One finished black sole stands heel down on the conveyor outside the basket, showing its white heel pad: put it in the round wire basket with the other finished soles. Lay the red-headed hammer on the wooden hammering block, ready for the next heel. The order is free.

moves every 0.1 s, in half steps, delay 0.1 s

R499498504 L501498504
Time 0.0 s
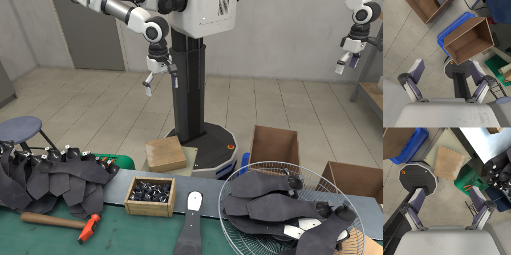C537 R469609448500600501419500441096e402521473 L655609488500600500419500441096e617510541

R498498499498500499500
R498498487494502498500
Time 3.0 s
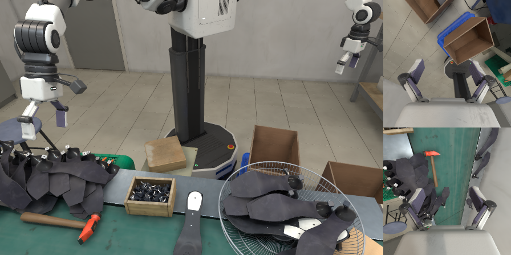C537 R409591365490593465486464408096e419520461 L655609488500600500419500441096e617510541

R502496507
hold
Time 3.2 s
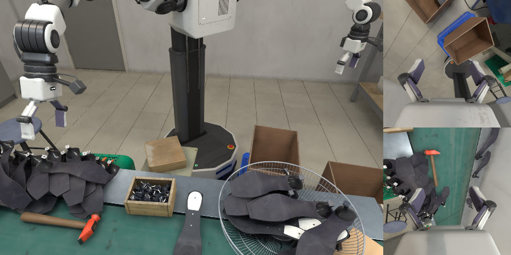C537 R409591365490593466486465407096e420520460 L655609488500600500419500441096e617510541

hold
R502500505 L501500504
R502506505e511512493 L499506504e501516496
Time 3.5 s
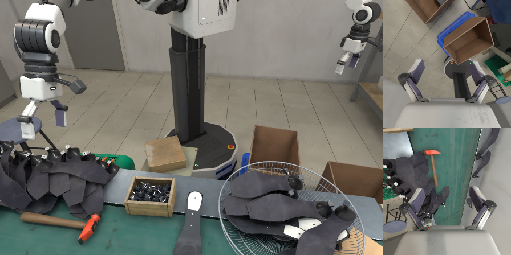C537 R409591365490593466486465407096e420520460 L655609488500600500419500441096e617510541

R500514506e508520494 L499516504e501526496
R500524506e508532496 L499528502e499536496
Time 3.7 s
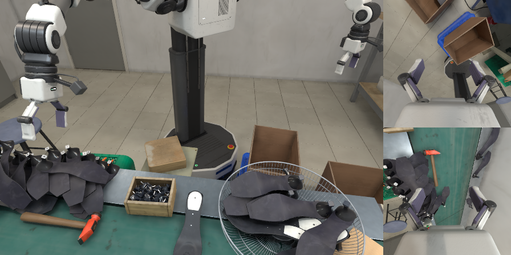C537 R409592365490593466486465407096e420521460 L655610488500600500419500441096e617511541

R501534504e508540494 L501536503e501546496
R502542505e508546494 L501544503e501552496
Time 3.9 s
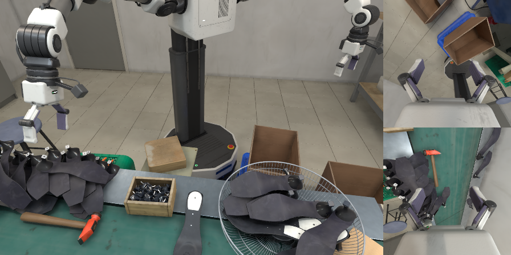C537 R409596365490593466486465407096e420525460 L655614488500600500419500441096e617515541

R502550505e509550493 L501552504e502556494
R500548506e508548494 L501550504e502556494
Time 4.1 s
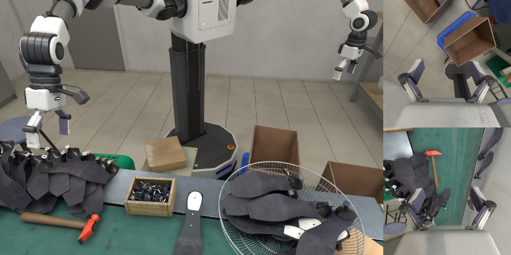C537 R409600365490593466486465407096e420529460 L655619488500600500419500441096e617520541

R500542506e508546494 L501544504e501552496
R500538506e508544496 L499540502e501550496
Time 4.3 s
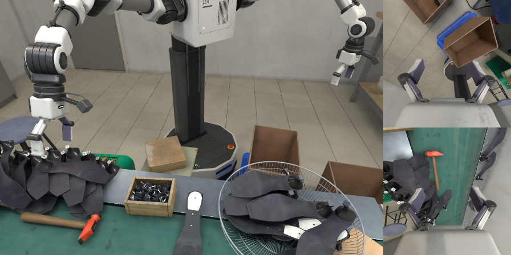C537 R409606365490593466486465407096e420534460 L655624488500600501419500441096e617525541

R502536507e508544494 L499538502e499548497
R500538506e508546494 L499540502e499550496
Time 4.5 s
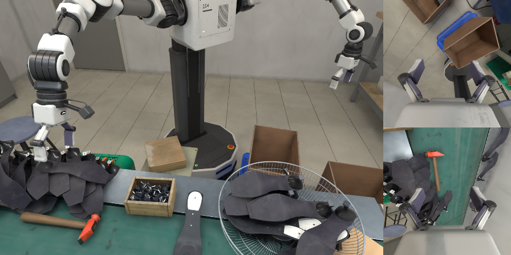C537 R409610365490593466486465407096e420538460 L655628488500600500419500441096e617529541

R501538504e508546494 L501540503e501550498
R501538504e508546496 L501540504e501550498
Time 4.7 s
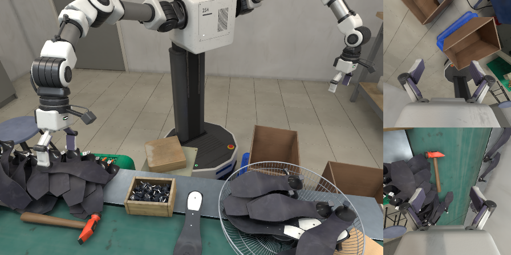C537 R409614365490593466486465407096e420543460 L655632488500600500419500441096e617533541

R502538505e508546496 L501540504e501550498
R502542507e508548496 L499544504e501552496
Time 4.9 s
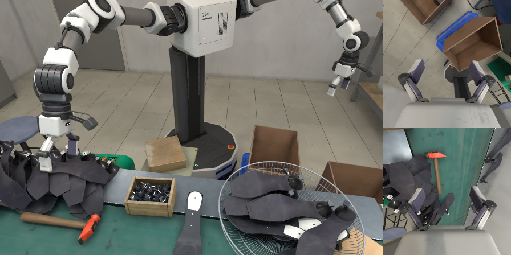C537 R409618365490593466486465408096e420547460 L655636488500600500419500441096e617538541

R500542506e508546494 L499544502e501552496
R500540506e508544494 L499542502e501550496
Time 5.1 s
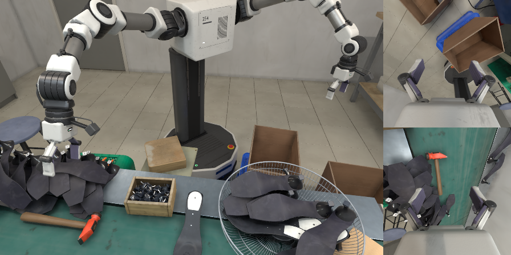C537 R409623365490593466486465407096e420551460 L655641488500600500419500441096e617542541

R501536504e508544496 L501538503e501548496
R501536504e508544496 L501538504e501548498
